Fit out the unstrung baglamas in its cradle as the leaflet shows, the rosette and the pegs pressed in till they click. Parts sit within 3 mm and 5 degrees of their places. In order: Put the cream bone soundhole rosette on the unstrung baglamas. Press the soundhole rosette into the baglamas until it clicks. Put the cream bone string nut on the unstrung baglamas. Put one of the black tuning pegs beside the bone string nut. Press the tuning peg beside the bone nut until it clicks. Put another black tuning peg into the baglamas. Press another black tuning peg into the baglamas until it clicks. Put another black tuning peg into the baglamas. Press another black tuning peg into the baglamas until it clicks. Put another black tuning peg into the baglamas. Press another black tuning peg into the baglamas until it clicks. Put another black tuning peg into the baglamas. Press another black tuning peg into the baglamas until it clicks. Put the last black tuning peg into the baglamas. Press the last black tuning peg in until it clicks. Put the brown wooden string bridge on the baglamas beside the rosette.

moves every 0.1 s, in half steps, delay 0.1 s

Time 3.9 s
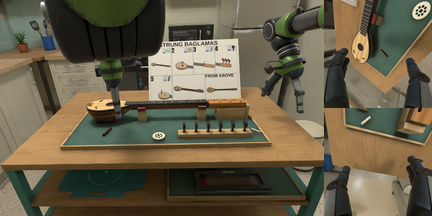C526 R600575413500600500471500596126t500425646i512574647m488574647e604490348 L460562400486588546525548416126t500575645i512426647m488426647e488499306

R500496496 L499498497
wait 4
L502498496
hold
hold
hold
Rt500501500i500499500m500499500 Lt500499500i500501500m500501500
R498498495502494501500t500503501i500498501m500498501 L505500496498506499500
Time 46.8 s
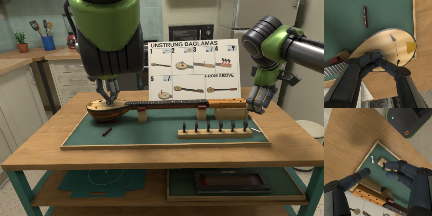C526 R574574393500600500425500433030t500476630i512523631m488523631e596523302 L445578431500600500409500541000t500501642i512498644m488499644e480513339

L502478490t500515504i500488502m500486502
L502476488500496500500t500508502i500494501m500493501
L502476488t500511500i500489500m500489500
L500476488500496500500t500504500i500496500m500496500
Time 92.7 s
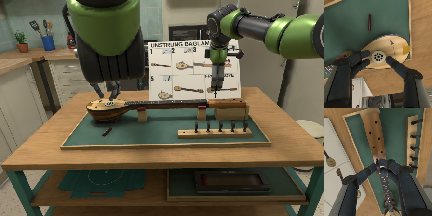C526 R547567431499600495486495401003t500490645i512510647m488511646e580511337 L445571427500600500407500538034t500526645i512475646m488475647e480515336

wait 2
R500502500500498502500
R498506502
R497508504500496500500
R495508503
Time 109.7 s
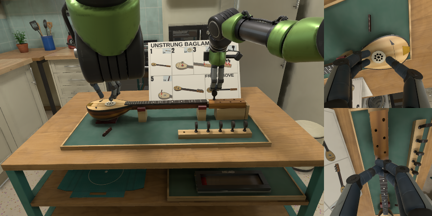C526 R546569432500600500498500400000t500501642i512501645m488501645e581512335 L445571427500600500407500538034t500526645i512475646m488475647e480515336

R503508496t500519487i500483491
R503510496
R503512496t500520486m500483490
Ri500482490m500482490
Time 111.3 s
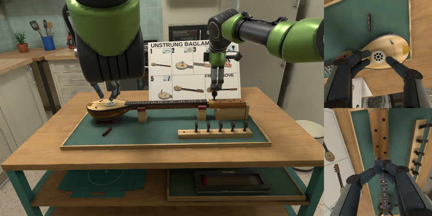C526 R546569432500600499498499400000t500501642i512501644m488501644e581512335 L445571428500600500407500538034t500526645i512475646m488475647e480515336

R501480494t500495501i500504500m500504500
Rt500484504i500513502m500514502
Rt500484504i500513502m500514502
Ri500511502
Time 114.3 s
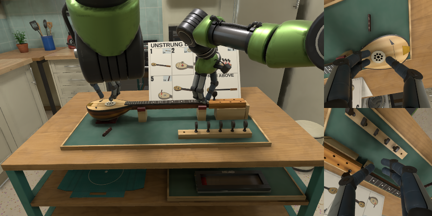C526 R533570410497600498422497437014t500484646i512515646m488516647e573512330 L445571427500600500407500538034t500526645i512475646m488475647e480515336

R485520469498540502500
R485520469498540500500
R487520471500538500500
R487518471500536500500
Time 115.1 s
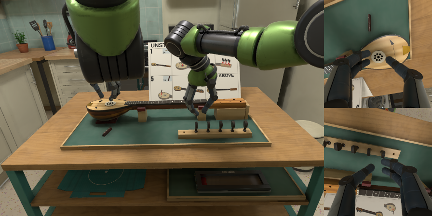C526 R528577401496600500403496477014t500484646i512515646m488516647e568510331 L445571427500600500407500538034t500526645i512475646m488475647e480515336

R491516474500532502500
R493516480500528500500
R495518485500524500500
R498518491500516500500
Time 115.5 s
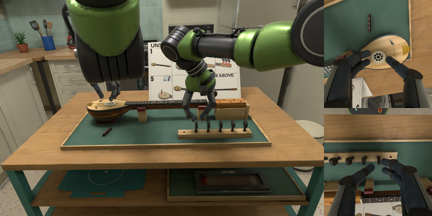C526 R526580397496600500400496495014t500484646i512515646m488516647e567509331 L445571427500600500407500538034t500526645i512475646m488475647e480515336

R499520494498510502500
R501520496500506500500
R503518496500504500500
R503512496
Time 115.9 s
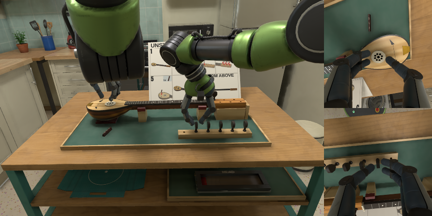C526 R525583397496600500400496501014t500484646i512515646m488516647e565508333 L445571427500600500407500538034t500526645i512475646m488475647e480515336

hold
hold
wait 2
R502504498
R502508500
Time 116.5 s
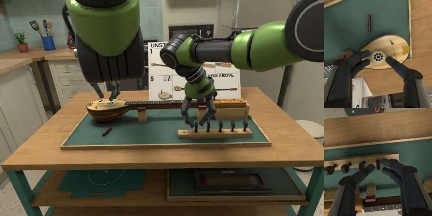C526 R525585397496600500400496502014t500484646i512515646m488516647e565508333 L445571427500600500407500538034t500526645i512475646m488475647e480515336

R500510500
R498508500
hold
hold
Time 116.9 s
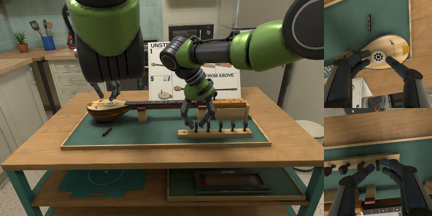C526 R525586397496600500400496502014t500484646i512515646m488516647e564507334 L445571427500600500407500538034t500526645i512475646m488475647e480515336

hold
Rt500501500
Rt500504498i500498499m500497499
Rt500502500i500498500m500497500
Rt500503499m500498499
Rt500505498i500496499m500497499
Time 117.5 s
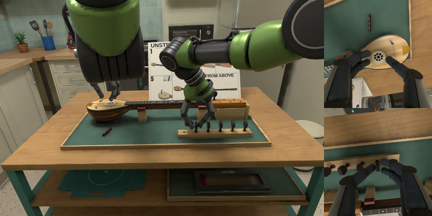C526 R525586397496600500400496502010t500486645i512514646m488514646e564507334 L445571427500600500407500538034t500526645i512475646m488475647e480515336

Rt500501500i500499500m500499500
Rt500501501i500497500m500498501
Rt500499500i500499500m500501500
Rt500504499i500496499m500497499
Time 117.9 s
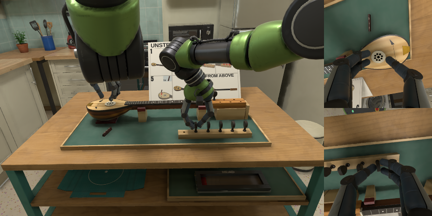C526 R525586397496600500400496502007t500488645i512512646m488512646e564507334 L445571427500600500407500538034t500526645i512475646m488475647e480515336

Rt500507497i500494498m500494498
hold
hold
Rt500506498
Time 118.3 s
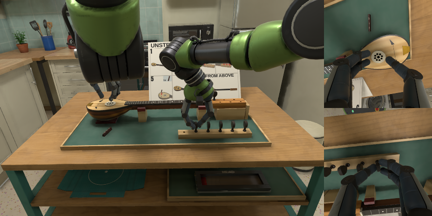C526 R525587397496600500400496502004t500490644i512510646m488511646e564507334 L445571427500600500407500538034t500526645i512475646m488475647e480515336

hold
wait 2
R503494496
R505488497
R503482496
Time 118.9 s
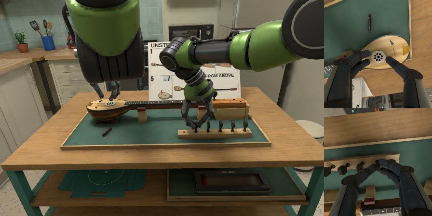C526 R525586397496600500400496502004t500490644i512510646m488511646e564507334 L445571427500600500407500538034t500526645i512475646m488475647e480515336

R503478496
R503476496
R503476496
R504476499500496500500
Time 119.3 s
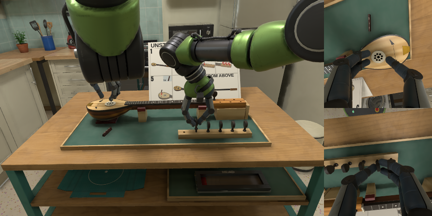C526 R525583397496600500400496502004t500490644i512510646m488511646e565508333 L445571427500600500407500538034t500526645i512475646m488475647e480515336

R506474503500492500500
R506474511500484500500
R511474520500476500500
R513476527500468500500
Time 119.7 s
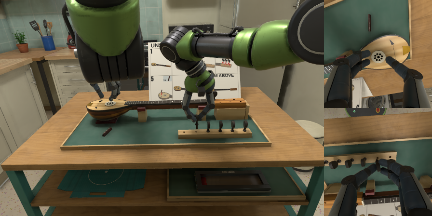C526 R525579397496600500400496498004t500490644i512510646m488511646e566509332 L445571427500600500407500538034t500526645i512475646m488475647e480515336

R517476531500464500500
R519476530500464500500
R522478526500464500500
R525480521500464500500m500494498
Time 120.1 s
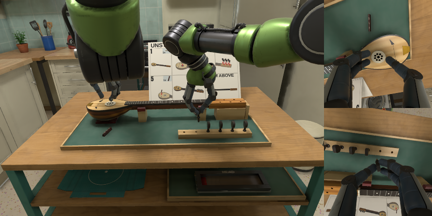C526 R528575403496600499402496478004t500490644i512510646m488511646e567509333 L445571427500600500407500538034t500526645i512475646m488475647e480515336

R529480520502464502500
R533480520502464502500
R537482521502462502500
R539482521502462502500
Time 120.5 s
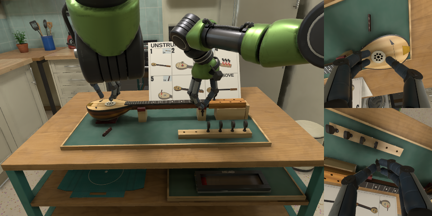C526 R532572407495600498409495458003t500490644i512510646m488511646e571511331 L445571427500600500407500538034t500526645i512475646m488475647e480515336

R539482521502462502500
R541482522501462504500
R542484524501460504500
R542486524499460504500
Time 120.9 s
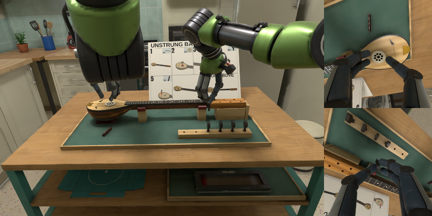C526 R538569411494600497421494439003t500490644i512510646m488511646e575513329 L445571427500600500407500538034t500526645i512475646m488475647e480515336

R542488524500462502500
R540490524500462502500
R538492523502464502500
R534494525502464502500
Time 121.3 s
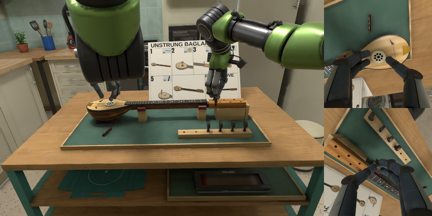C526 R545568415494600495437492423003t500490644i512510646m488511646e580515328 L445571427500600500407500538034t500526645i512475646m488475647e480515336

R530494526502466500500
R526496525500466500500
R522496524500468500500
R522496526502470500500
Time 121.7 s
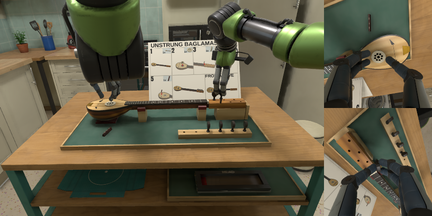C526 R550567419494600494454492412003t500490644i512510646m488511646e582515329 L445571427500600500407500538034t500526645i512475646m488475647e480515336

R520496526502472500500
R519498528502474502500
R515500527500474502500
R513502529500476500500
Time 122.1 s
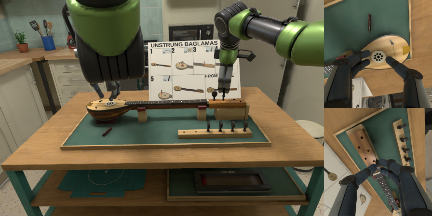C526 R553566424495600493470492405003t500490644i512510646m488511646e584515331 L445571427500600500407500538034t500526645i512475646m488475647e480515336

R511502528500476500500
R511502526502478500500
R512502523502482500500
R510502514502488500500
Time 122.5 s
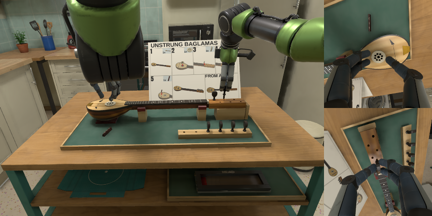C526 R555567429496600492484492402003t500490644i512510646m488511646e584513334 L445571427500600500407500538034t500526645i512475646m488475647e480515336

hold
hold
hold
hold
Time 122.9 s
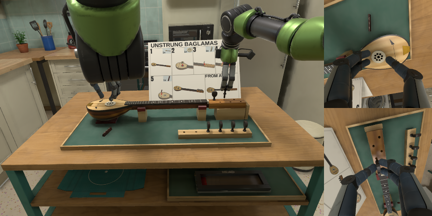C526 R556568431496600493489492401003t500490644i512510646m488511646e585512336 L445571427500600500407500538034t500526645i512475646m488475647e480515336

R500500500498500500500
R500502502496498497500
R502504502494498497500
R502506500
hold
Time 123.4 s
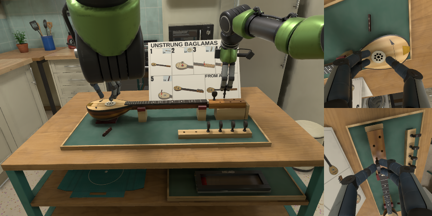C526 R556568432497600491489491401003t500490644i512510646m488511646e584512337 L445571427500600500407500538034t500526645i512475646m488475647e480515336

R502502498
hold
hold
hold
R502500498500502500500
